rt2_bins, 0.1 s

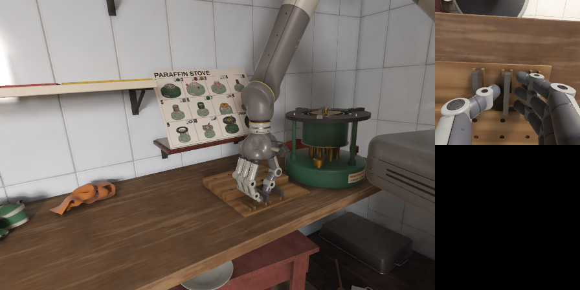R 406 288 38, -1 3 -100, -34 94 3, 26, tips 0 -26 176, 30 24 178, 0 23 178, -30 23 178. Base. Camera -228 487 355, 96 -12 -25, -14 -99 -6

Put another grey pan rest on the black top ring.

0 128 128 128 128 128 128 214 128 129 128 128 128 128 128 127 128 128 128 128 128 128 128
